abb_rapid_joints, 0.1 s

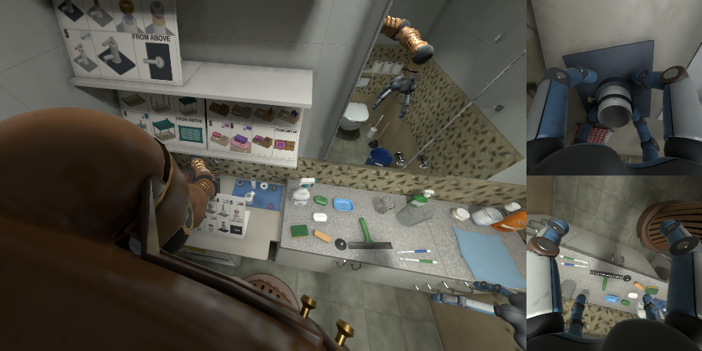R joints 105 76 -99 133 74 -93 -61, 389 -506 478, 0 0 -100, 0 100 0, 195, tips 0 -110 179, 109 0 179, 0 109 179, -109 0 179. L joints 40 35 38 36 -23 -67 14, 456 759 33, 0 0 -100, -21 -98 1, 90, tips 0 55 179, 54 0 179, 0 -55 179, -55 0 179. Torso joints 688. Base. Head 33 54. Camera 96 39 1123, 49 32 -81, 54 -84 0
T_ROB_R: MoveAbsJ [105.5,76.3,-99.3,133.4,73.8,-92.7,-61.2], vmax, fine, tool0;
T_ROB_R: g_MoveTo 195.4;
T_ROB_R: Set_thumb [0.0,-109.6,178.9];
T_ROB_R: Set_index [109.4,-0.1,179.0];
T_ROB_R: Set_middle [0.0,109.4,179.0];
T_ROB_R: Set_ring [-109.4,-0.1,179.0];
T_ROB_L: MoveAbsJ [40.2,34.9,38.5,35.9,-22.8,-66.6,13.9], vmax, fine, tool0;
T_ROB_L: g_MoveTo 90.1;
T_ROB_L: Set_thumb [0.0,55.0,179.1];
T_ROB_L: Set_index [54.2,0.1,179.1];
T_ROB_L: Set_middle [-0.1,-54.7,178.7];
T_ROB_L: Set_ring [-54.7,-0.1,178.6];
Set_torso [688.2];
Set_base [0.0,0.0,0.0];
Set_head [32.9,54.1];

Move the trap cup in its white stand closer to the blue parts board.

T_ROB_R: MoveAbsJ [105.4,76.3,-99.3,133.4,73.8,-92.8,-61.2], vmax, fine, tool0;
T_ROB_L: MoveAbsJ [40.7,35.3,38.3,34.6,-23.0,-65.6,14.1], vmax, fine, tool0;
T_ROB_L: g_MoveTo 90.2;
T_ROB_L: Set_thumb [0.0,55.2,179.1];
T_ROB_L: Set_index [54.4,-0.1,178.9];
T_ROB_L: Set_middle [-0.1,-54.9,178.7];
T_ROB_L: Set_ring [-54.3,-0.2,178.5];
